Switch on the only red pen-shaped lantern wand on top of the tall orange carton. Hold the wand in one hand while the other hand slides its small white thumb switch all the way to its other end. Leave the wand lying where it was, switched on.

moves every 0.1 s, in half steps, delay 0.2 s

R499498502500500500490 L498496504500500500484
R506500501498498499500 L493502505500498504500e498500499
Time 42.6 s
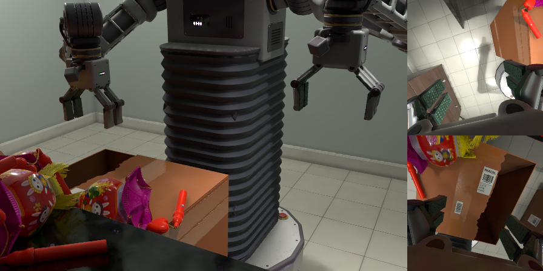C520 R434574482500600500413500550112e405548573 L558555433500600500413500550112e627527501

R516504499498496499481e501494494 L480512508500494509469e505492503
R534510494499490497500e499484488 L464528514500490518500e510494507
R548516488498486495487e497476483 L448542521500486527483
R559518484496484494500e505482480 L438550523500482531500
R561520485495484493487e518498482 L433554523502482532476
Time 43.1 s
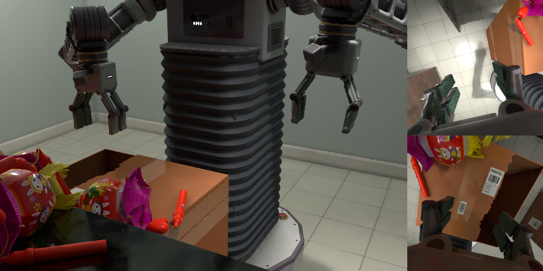C520 R440576481501600499411501545089e405547572 L552560434490600500411491545078e629525502

R562520488495484493500 L430554522501482534500
R561522489496484494487 L426554524501482534476
R560522487496484494500 L428550525501482534500
R559520484495484493487 L429550528501482534476
R557522483495484493500 L433550528501480534500
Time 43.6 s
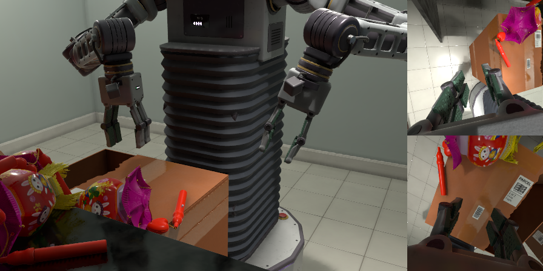C520 R456583476507600497405508531060e410546568 L533575440461592498412463529033e631531507

R556528485495484496488 L437552525501480534476
R554530484495484496500 L437552525500482533500
R553532483496486494500 L435554524500482533500
R547534485496486494500 L433552523501480534500
R545536490495486496500 L434550521501480534500
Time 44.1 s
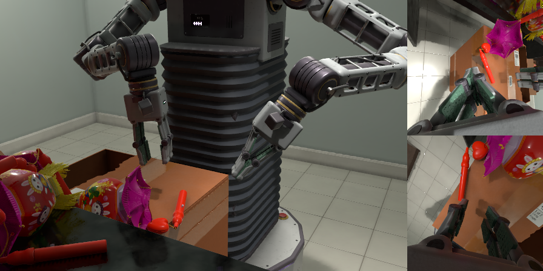C520 R472591471513599495402514515040e419549563 L515590447436576491423437514000e631543515

R535532492495490496500 L447540519500484527500
R525522494497492496500 L464526516500490518500
R512510497 L480512508499494511500
R506502501
L498498504
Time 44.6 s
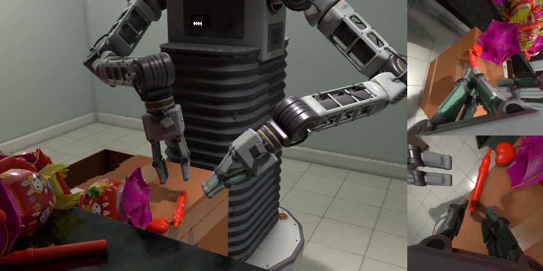C520 R482600468517598495402518505040e426551561 L501602451422559482439421503000e625558524

hold
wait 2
R499496502
R498494504 L499494502
hold
L501494503
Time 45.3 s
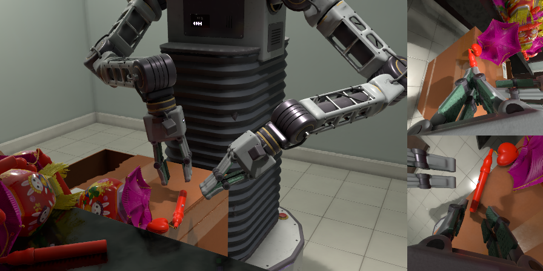C520 R482600467517598494402518505040e427551561 L501602451421558481440420503000e625560525

hold
hold
R503506504 L496498503
R505518503498502499495 L495498502
R507530499498504499500 L493500501
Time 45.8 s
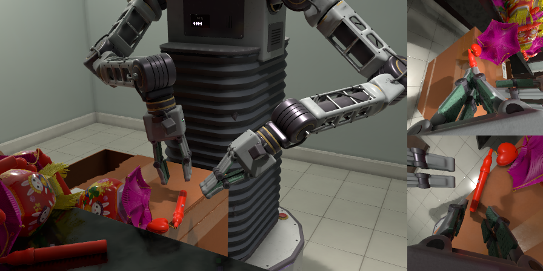C520 R482600468517598494402518505040e427551561 L501602451421558481440420503000e625559525

R508536497500504500492 L491504500
R507532499e512500494 L488506501
R505524503500500500496 L488504501500502500500
R503514504 L487504500
R503506504498500499496 L486506502
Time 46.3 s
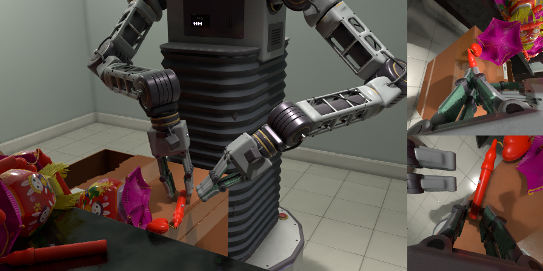C520 R484609467517598494402518507029e429553561 L499604451421559482440420503000e623561524

L486508502
R501498503500500500497 L485506499
L485504499498502499500
R499496502500500500497 L487506500
L489504499
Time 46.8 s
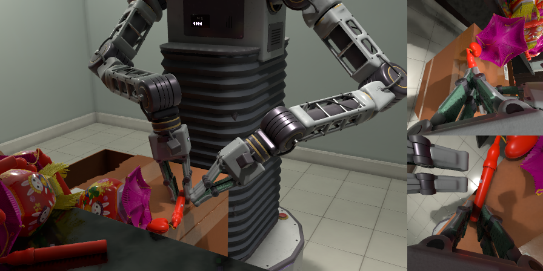C520 R485611467517598494402518507020e430554561 L495606450421558482440420503000e619564524

R499496502500500500490 L491502500
R499496502500500500490 L495500502
R501496503497500501491 L496502503500502500500
hold
R499498502500500500500
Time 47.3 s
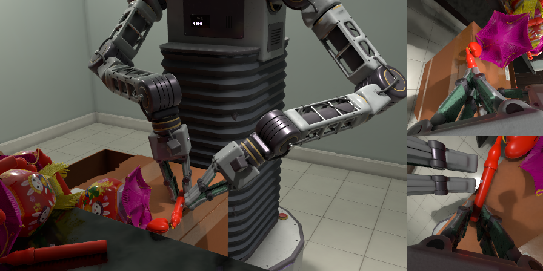C520 R485611467517598494402518507018e430553561 L492608450421559483440420504000e616565523

hold
hold
hold
hold
L499496502
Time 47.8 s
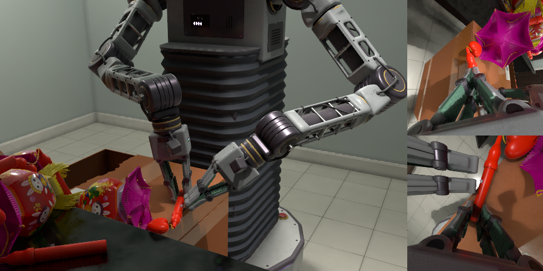C520 R485611467517598494402518507018e430553561 L492608450421559483440420505000e616565523

L496500500
L492502498
L490500497
L491498496
L497498492
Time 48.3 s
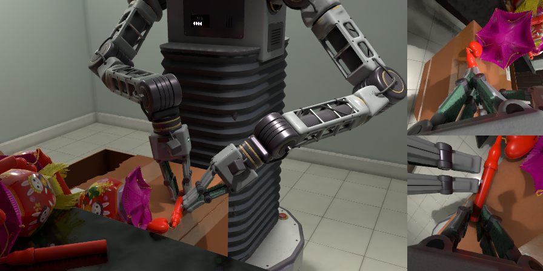C520 R485611467517598494402518507018e430553561 L491609449421559483440420504000e615566522

L501496489
L499494488
L498494490
L498496490
L498496490
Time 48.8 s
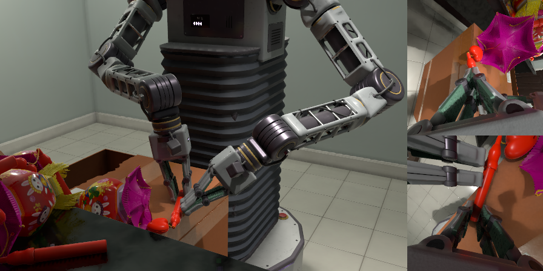C520 R485611467517598493402517507018e430553561 L490609446421559483440420505000e613566521

L503494495
L506492501
L513488504
L520482505
L524480505
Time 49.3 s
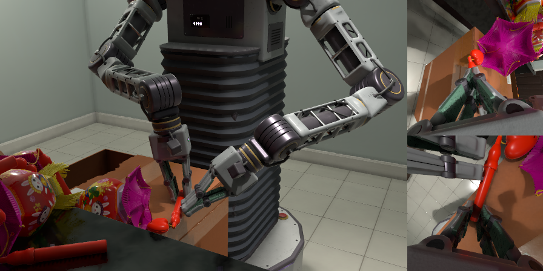C520 R485611467517598494402518507018e430553561 L491608445421559483440420504000e613566520

L522478506
L513484504
hold
hold
hold
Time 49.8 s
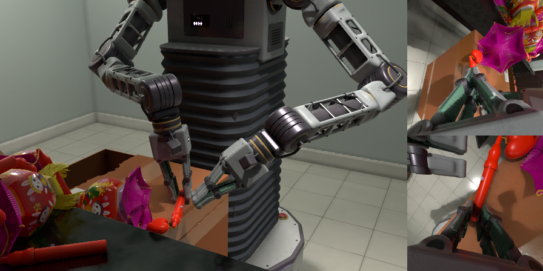C520 R485611467517598494402518507018e430553561 L496604445421559483440420505000e618563521

R498496504500500500508 L501494503
R498496504500500500514 L505490503
R501496503500500500503 L513482504
L522474506
R499494502500500500496 L528470507
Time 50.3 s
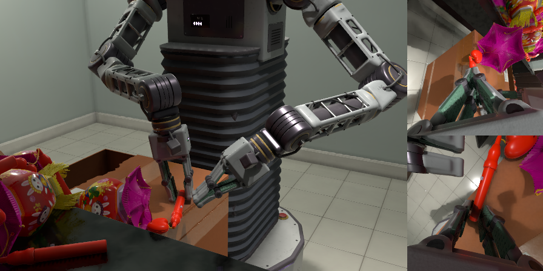C520 R485611467517598494402518507027e430553561 L497604445421559483440420505000e618563521

R496490503498500499513 L529468509500500500514e529474501
R496478505 L531466510500500500512
R496466505500500500512 L531466510500500500530
R491448505 L531468510
R488432507500500500519 L531468510500500500535
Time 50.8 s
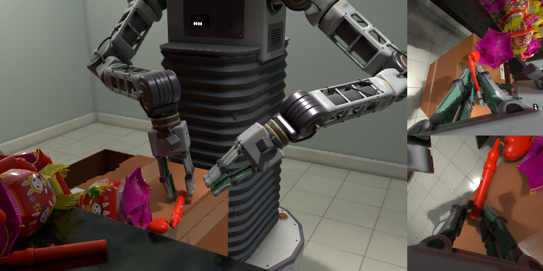C520 R484608467517598493402518507037e429553561 L505595447421559483440420504012e626556522

R484420506 L527468509
R485420504500500500521 L522472509500500500514
R488434503 L515478505
R491452500 L507486503
R495474502 L504492502
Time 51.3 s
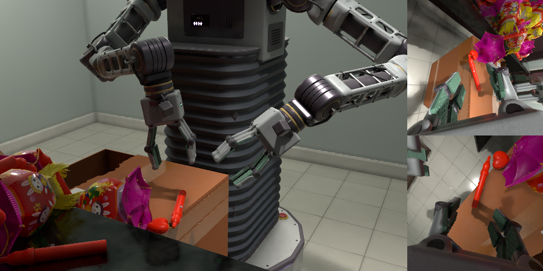C520 R481589468517598493402518507075e424549560 L513588449421559483440420504060e634548524

hold
hold
hold
hold
hold
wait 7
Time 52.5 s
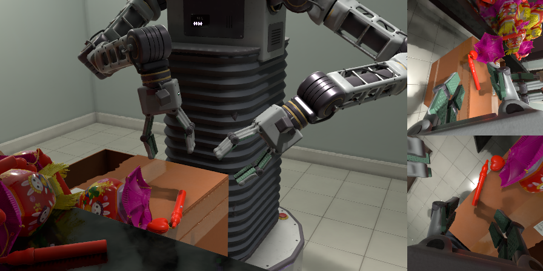C520 R480585468517598493402518507075e423547559 L513587449421559483440420504060e635547525

hold
hold
hold
hold
hold
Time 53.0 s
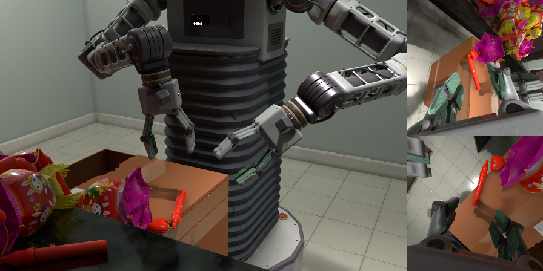C520 R480585468517598493402518507075e423547559 L513587449421559483440420504060e635547525

done
